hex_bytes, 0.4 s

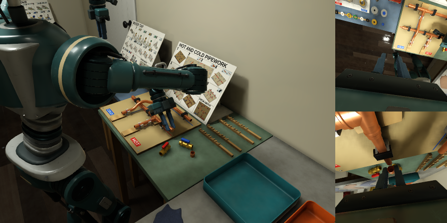R 15 629 774, 37 76 -54, 82 0 57, 19. L -296 321 1059, 0 100 0, 57 0 -82, 30. Base. Camera 683, 0 58 82, 100 -1 0

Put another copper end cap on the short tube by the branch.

8737FC8777FD7EE7FCFFD800800800800800800B96800800800
